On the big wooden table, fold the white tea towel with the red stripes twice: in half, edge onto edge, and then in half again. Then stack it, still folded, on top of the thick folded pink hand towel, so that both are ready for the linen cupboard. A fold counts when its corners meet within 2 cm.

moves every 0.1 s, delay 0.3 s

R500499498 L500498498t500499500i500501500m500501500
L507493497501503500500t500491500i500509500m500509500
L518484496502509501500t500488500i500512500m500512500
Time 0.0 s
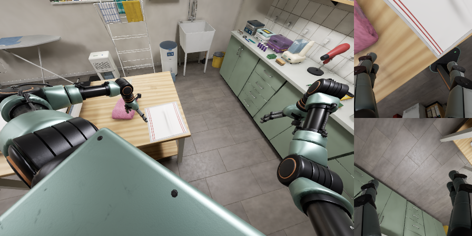C555 R633629330500600500415500553126t500425646i512574647m488574647e592590264 L437655366500600500585500447126t500575645i512426647m488426647e388566310

L528476494504514501500t500489500i500511500m500511500
L535472493507517500500t500492500i500511500m500511500
L538469493507518497500t500493500i500511500m500511500
L539468494505519494500t500494500i500511500m500511500
L539468494503520492500t500494500i500511500m500511500
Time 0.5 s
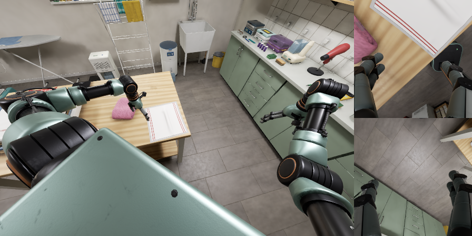C555 R633629330500600500415500553126t500425646i512574647m488574647e592590264 L449646364500600506573504432105t500562646i512440647m488440647e390571310

L539469494501519491500t500494500i500511500m500511500
L536471495501518490500t500493500i500511500m500511500
L533473495503517490500t500492500i500511500m500511500
L528477495504514491500t500491500i500512500m500512500
L524480496503511493500t500491500i500512500m500512500
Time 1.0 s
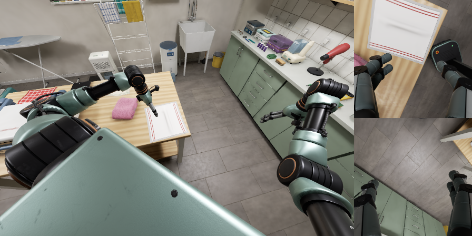C555 R633628330500600500415500553126t500425646i512574647m488574647e592590265 L469631363516598509548500412081t500553646i512455647m488455647e394579311

L516487496502508495500t500491500i500512500m500512500
L506494497t500491500i500513500m500513500
Lt500489500i500506500m500506500
Lt500488500i500506500m500506500
Lt500487500
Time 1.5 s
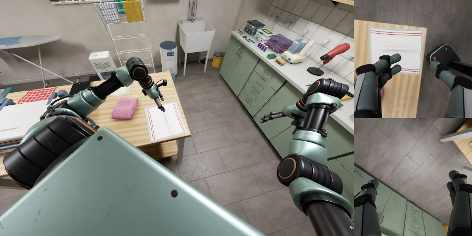C555 R633629330500600500415500553126t500425646i512574647m488574647e592590264 L481621361530595509528500404052t500541646i512472647m488472647e400587314

Lt500498499i500503499m500503499
Lt500495499i500505499m500505499
L499498497t500495500i500501500m500501500
Lt500494499i500502499m500502499
Lt500492498i500504499m500504499
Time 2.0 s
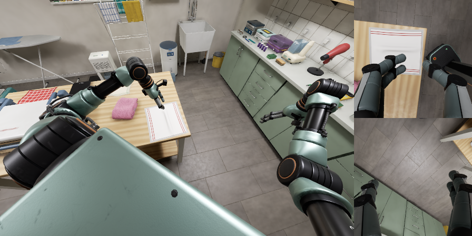C555 R633629330500600500415500553126t500425646i512574647m488574647e592590264 L481621361530595509528500404030t500527646i512480646m488480646e400586314

Lt500498500i500499500m500499500
hold
R500500498 L500500498t500502501
R500504498e501503501 L500503498e504510500
R500510498e501509501 L499510498e503515500
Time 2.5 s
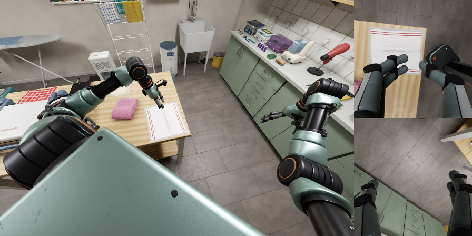C555 R633629330500600500415500553126t500425646i512574647m488574647e592590264 L481621361530595509528500404020t500520645i512482646m488482646e399585314

R500517498e501516501 L499517498e502521500
R500523499e501520501 L499522499e503526499
R500525499e500521500 L500524499e504528498
R500522498e500519500 L500522498e503526499
R500519498e501518501 L500519497e502523500
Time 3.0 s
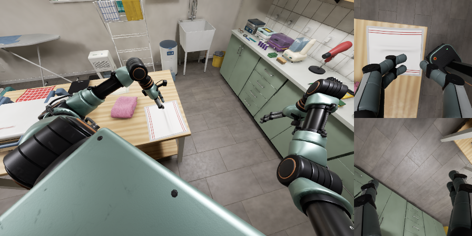C555 R633629330500600500415500553126t500425646i512574647m488574647e592590264 L481621361530595509528500404024t500521645i512481646m488481646e400586313

R500519498e501518501 L499519497e502524500
R500520498e501519501 L499521498e503526500
R500520498e501519501 L499520498e503525500
R500518499e501518501 L500518498e503523501
R500519499e501518501 L500518498e503524500
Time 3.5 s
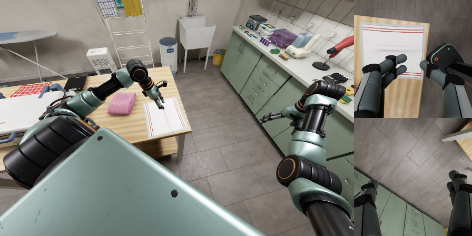C555 R633630330500600500415500553126t500425646i512574647m488574647e592591264 L481623361530595509528500404024t500521645i512481646m488481646e400587313

R500517498e501518501 L499516498e502522501
R500512498e501516502 L499511498e502518503
hold
L499500499
hold
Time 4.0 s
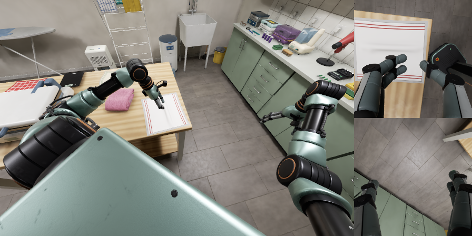C555 R633629330500600500415500553126t500425646i512574647m488574647e592590264 L481621361530595509528500404024t500521645i512481646m488481646e399586314

hold
L500499498
L501501498
L508509498500500501500
L516518498499500502500
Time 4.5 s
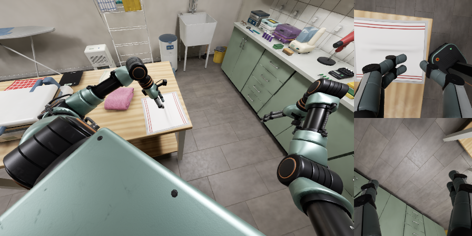C555 R633628330500600500415500553126t500425646i512574647m488574647e592590265 L481621361530595509528500404024t500521645i512481646m488481646e399586314

L524525497499500501500
L528531497
L531535496500499500500
L532536496
L532536497500500502500
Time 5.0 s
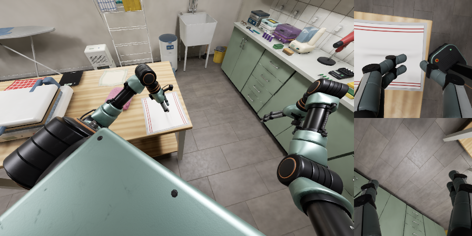C555 R633629330500600500415500553126t500425646i512574647m488574647e592590264 L491632361529595508528499404024t500521645i512480646m488480646e421610308

L531535497499500506500
L528533498499499510500
L523530498500499513500
L515527498500499513500
L508524498499500512500
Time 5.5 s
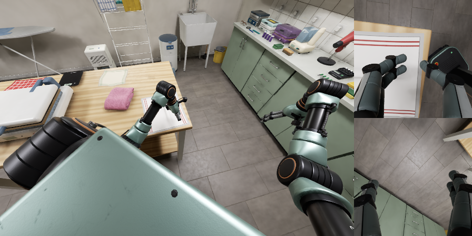C555 R633628330500600500415500553126t500425646i512574647m488574647e592590265 L506650360523597506529499404024t500521645i512480646m488480646e447624297

L503520499497500510500
L501515500496500507500
L500508500
hold
L499502499500500500500m500499501
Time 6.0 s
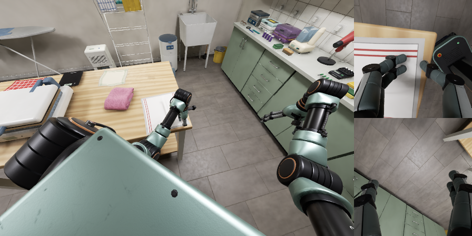C555 R633629330500600500415500553126t500425646i512574647m488574647e592590265 L512665359501600501529500404024t500521645i512480646m488480646e470624293

Li500499501
Lt500498500i500501501m500501501
L499501500t500496500i500504500m500504500
L499501501t500495500
L498500502t500496500i500505500m500504500
L498500502t500496500m500504500
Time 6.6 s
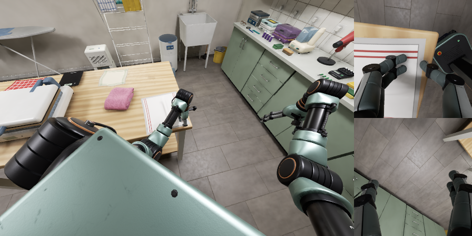C555 R633629330500600500415500553126t500425646i512574647m488574647e592590265 L512665360500600501529500404023t500521645i512481646m488481646e471624293

L498500502t500495500i500504500
L498500502i500504500m500504500
L498500503t500495500i500504500
L498500503t500495500i500504500m500504500
L498500503i500504500
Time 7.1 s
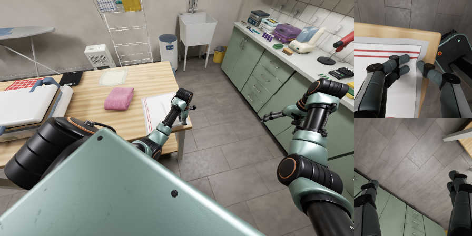C555 R633629330500600500415500553126t500425646i512574647m488574647e592590265 L512665361500600500529500404010t500514645i512487646m488487646e470623295

L498500503t500495500i500504500m500503500
Li500504501m500503501
Lt500495500i500504500m500503500
Lt500499500i500505500m500505500
L498501500i500506499m500506499
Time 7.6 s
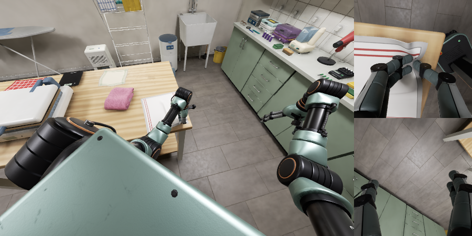C555 R633629330500600500415500553126t500425646i512574647m488574647e592590265 L511665363500600500529500404000t500508646i512492646m488492646e470623296

L497495505501499500500i500507499
L495488512503500499500m500507499
L493479519505500498500t500494498i500503499m500503499
L491473522506500498500t500490496i500504498m500505498
R499499498 L490468527507500498500t500486494i500507496m500508496
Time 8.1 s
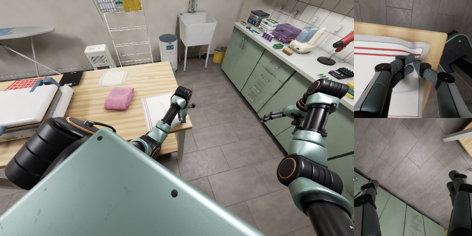C555 R633629330500600500415500553126t500425646i512574647m488574647e592590265 L510662366501600502529502404000t500510647i512498647m488495647e469622298

L489466530508500498500t500486493m500510495
L489464533509500497500
L489465534508500497500
L487471536508500498500t500487494
L486479539509500498500
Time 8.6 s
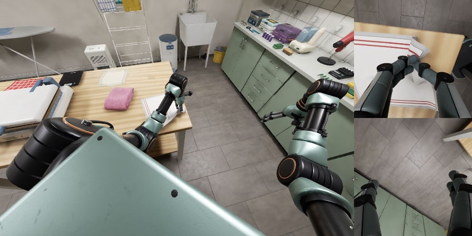C555 R633629330500600500415500553126t500425646i512574647m488574647e592590265 L506648380504599514529512405000t500508646i512501645m488494647e465619306

L486492540509500497500
L487506537508500497500
L489514531507500498500
L492514525506500498500
L495509514
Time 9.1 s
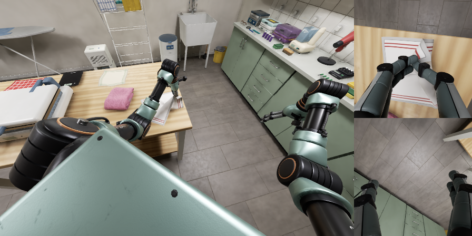C555 R633629330500600500415500553126t500425646i512574647m488574647e592590264 L498639403509595530530526408000t500507646i512501645m488494647e457611320

L498503504
hold
hold
hold
hold
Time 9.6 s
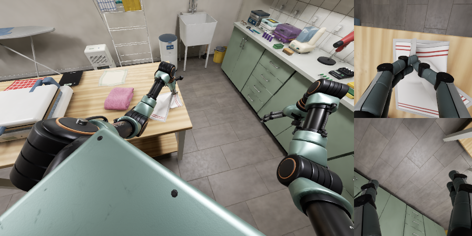C555 R633629330500600500415500553126t500425646i512574647m488574647e592590264 L496643411511593535531530410000t500507646i512501645m488494647e456610321

hold
L498508508501499500500
L497517517502497499500
L496521522503497499500
L496523523503497499500
L496523520503497498500
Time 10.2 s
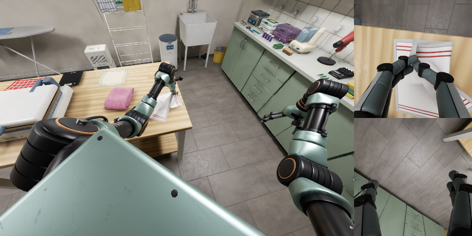C555 R633629330500600500415500553126t500425646i512574647m488574647e592590264 L495647415511592536533531411000t500507646i512501645m488494647e457609322

L496522517503498498500
L496519513503498499500
L497515509
L499507504502499500500
hold
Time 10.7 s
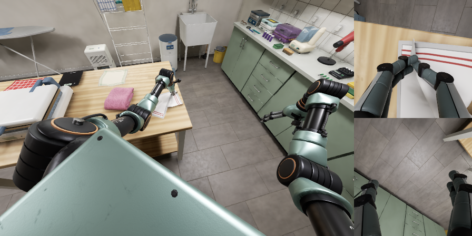C555 R633629330500600500415500553126t500425646i512574647m488574647e592590264 L493660426511591541538534414000t500507646i512501645m488494647e460604326

hold
L499498498
hold
Lt500489495i500503498m500509496
Lt500498497i500494500m500501498
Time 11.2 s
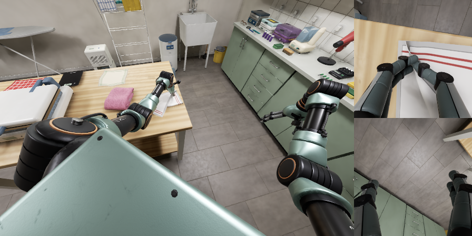C555 R633629330500600500415500553126t500425646i512574647m488574647e592590264 L493662427511590543538536415000t500507646i512501645m488494647e461604327

Lt500509499i500487501m500491499
Lt500514500i500482502m500487500
Lt500515501i500483502m500486500
Lt500508500m500492500
Lt500503500
hold
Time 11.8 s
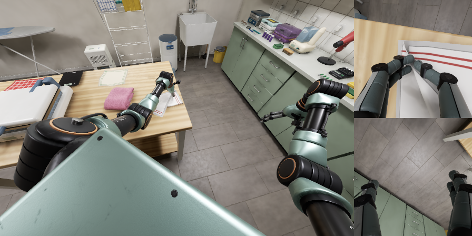C555 R633629330500600500415500553126t500425646i512574647m488574647e592590264 L493662427511590543538536415012t500516645i512488646m488485646e461604327

hold
hold
L500499500
L499499502501500499500
L497498505502500499500
L495498509503500499500
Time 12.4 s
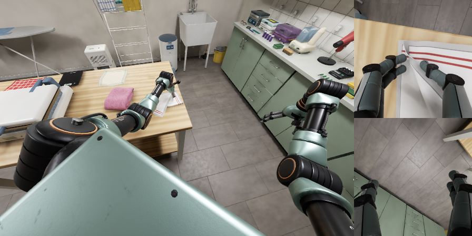C555 R633629330500600500415500553126t500425646i512574647m488574647e592590264 L493662428511590543538536415024t500521645i512480647m488480646e461603327

L494498512505500498500
L492499515506500497500
L492499516506500497500
L493498516506500498500
L494493512504501497500
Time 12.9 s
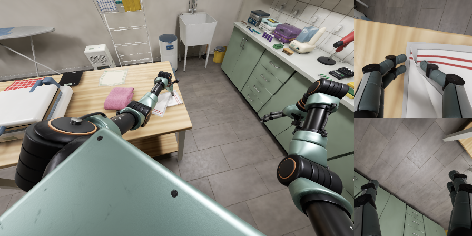C555 R633629330500600500415500553126t500425646i512574647m488574647e592590264 L490662434514586549540540417024t500522645i512480647m488480646e460601329

L496480505501501496500
L497472494498499496500
L497471479494495496500
L496476465491490498500
L497486454488486499500
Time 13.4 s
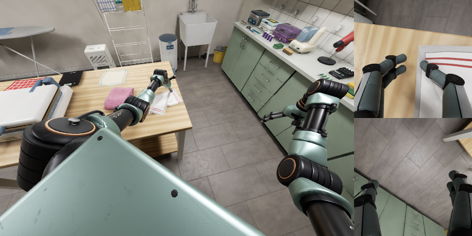C555 R633629330500600500415500553126t500425646i512574647m488574647e592590264 L488656439519583552542541419024t500521645i512480647m488480646e457599331

L497494450487483500500
L497497448486481499500
L497498448486481498500
L496497448485481497500
L496497448485482496500
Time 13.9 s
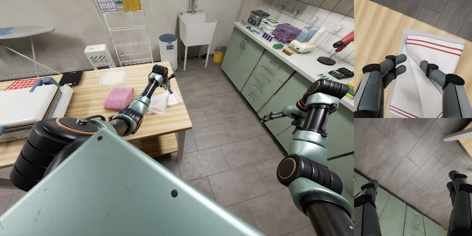C555 R633629330500600500415500553126t500425646i512574647m488574647e592590264 L486649418511591540561525425024t500521645i512480647m488480646e450608323

L496497449486482495500
L496498452488482495500
L496498456489484495500
L496498461490486495500
L497498468492488495500
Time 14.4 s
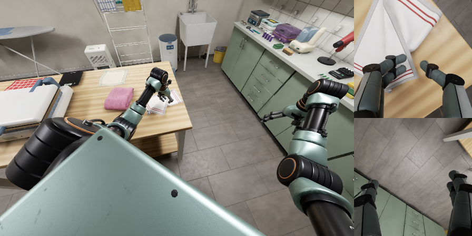C555 R633629330500600500415500553126t500425646i512574647m488574647e592590264 L484648388508598517587502450024t500521645i512480647m488480646e440614313

L498498476494492496500
L499499488496496498500
L500499497
hold
L500499499
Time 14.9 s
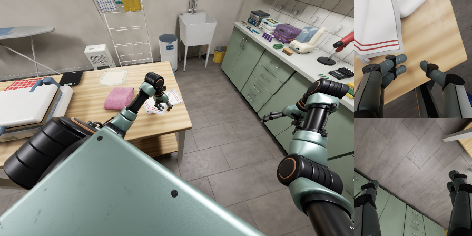C555 R633629330500600500415500553126t500425646i512574647m488574647e592590265 L483647373513599507594490467024t500521645i512480647m488480646e431615308

hold
L499500500
L493506507499496503500
L487514516497492506500
L486520520496490508500
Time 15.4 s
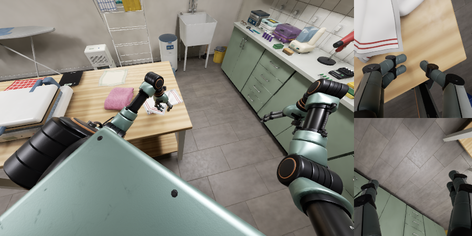C555 R633629330500600500415500553126t500425646i512574647m488574647e592590264 L483647373513599506594490467024t500521645i512480647m488480646e431615308

L486523520496490508500
L489523514497493505500
L493522508499497502500
L496519503
L498514499
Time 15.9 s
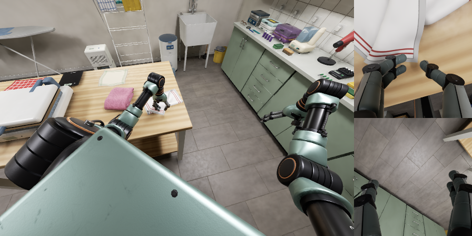C555 R633629330500600500415500553126t500425646i512574647m488574647e592590264 L476659383501600500598499483024t500521645i512480647m488480646e439614313

L499507498
L500503498
Lm500500501
Li500499501
Lt500497501i500502501m500502501
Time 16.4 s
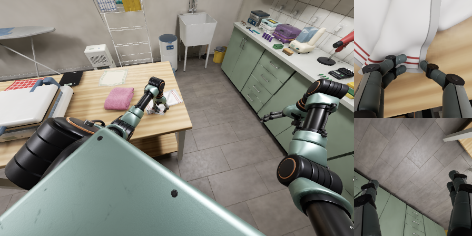C555 R633629330500600500415500553126t500425646i512574647m488574647e592590265 L475665384500600501599500483024t500521645i512481646m488480646e440615313

L499502499t500495500i500504500m500505500
L498502499i500504500
L496503499t500494500i500505500m500505500
L496502499t500495500i500504500m500505500
L496502499t500495500i500504500m500504500
L496502499t500495500i500504500m500505500
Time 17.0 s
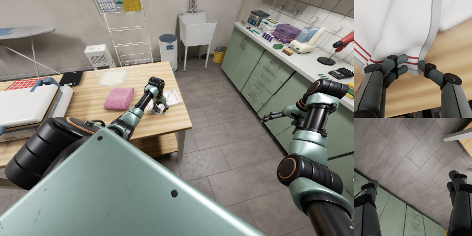C555 R633629330500600500415500553126t500425646i512574647m488574647e592590265 L474665385500600501599500483015t500516645i512484646m488485646e439615313

L496502499t500495500m500504500
L495502499t500495500i500504501m500504500
L495502499t500495500i500504501m500505500
L495503499t500499500i500504500
Lt500501500i500505500m500505500
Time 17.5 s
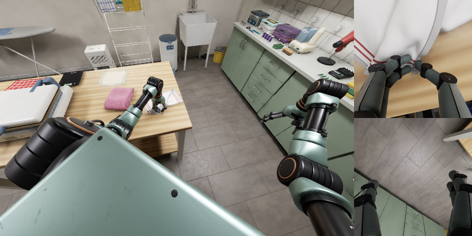C555 R633629330500600500415500553126t500425646i512574647m488574647e592590265 L472665385500600501599500483004t500510646i512489646m488490646e438614313

L497503498i500505500m500505500
Li500505500m500506500
L499502499i500505500
L498497504499506501500t500496499i500502499m500502499
L497490510500513501500t500491496i500505497m500505497
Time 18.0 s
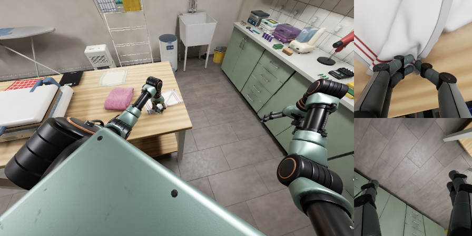C555 R633629330500600500415500553126t500425646i512574647m488574647e592590265 L471665385501600501599500483000t500512646i512494647m488495647e437614313

L496485514500516500500t500486494i500507496m500508495
L494482515500517500500t500487495i500507497m500509496
L492482514500518500500
L490483514500518500500t500489495
L488485514501518500500
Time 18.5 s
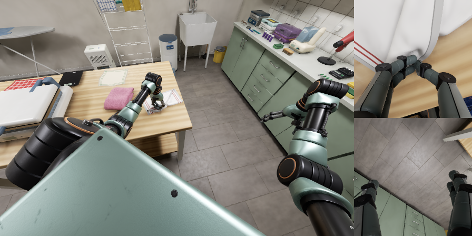C555 R633629330500600500415500553126t500425646i512574647m488574647e592590264 L469659391500600500592500461000t500509645i512500645m488496647e438610317

L487486514501518500500
L485489514500517500500t500489495
L484491514500517500500
L482495513501517500500
L482499512501517500500
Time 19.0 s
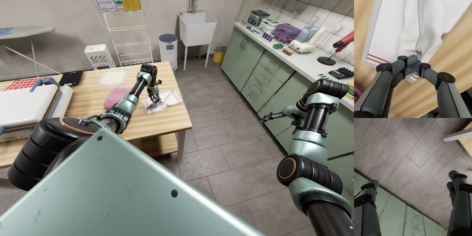C555 R633629330500600500415500553126t500425646i512574647m488574647e592590264 L464653398500600500576500435000t500508645i512500645m488496647e437606323

L482502512500518500500
L482504511500517500500
L488502506501511500500
hold
hold
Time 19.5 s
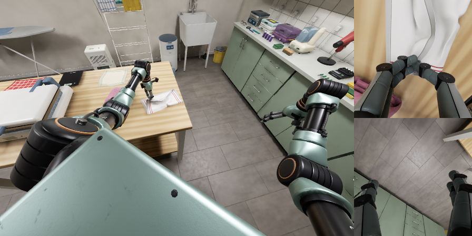C555 R633629330500600500415500553126t500425646i512574647m488574647e592590264 L453653407500600500548500412000t500508645i512500645m488496647e436599329

hold
hold
hold
L501499499
hold
hold
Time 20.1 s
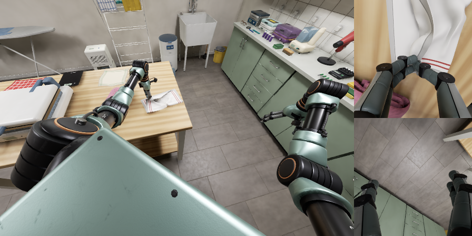C555 R633629330500600500415500553126t500425646i512574647m488574647e592590264 L451653407500600501545500411000t500508645i512500645m488496647e435598329

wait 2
L491505502500500499500
L482511505501500498500
L479514504501499498500
L480514502501499498500
L482512500501500498500
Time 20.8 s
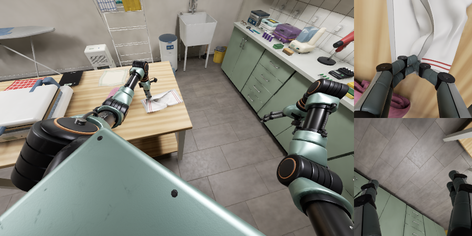C555 R633629330500600500415500553126t500425646i512574647m488574647e592590264 L449655409501600501545500411000t500508645i512500645m488496647e434597329

L486509498501500499500
L493504497
L498500498501500500500
L500498498
hold
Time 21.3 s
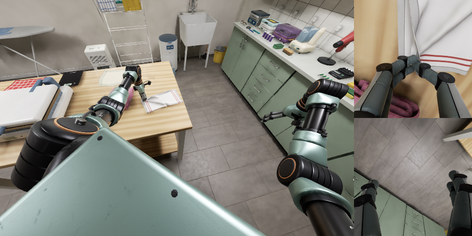C555 R633629330500600500415500553126t500425646i512574647m488574647e592590264 L440662410505600502546500411000t500508645i512500645m488496647e432596329

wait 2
Lt500493496i500501499m500506497
Lt500502499i500491501m500496499
Lt500511500i500483502m500486500
Lt500513501i500486501m500484500
Lt500512501i500486501
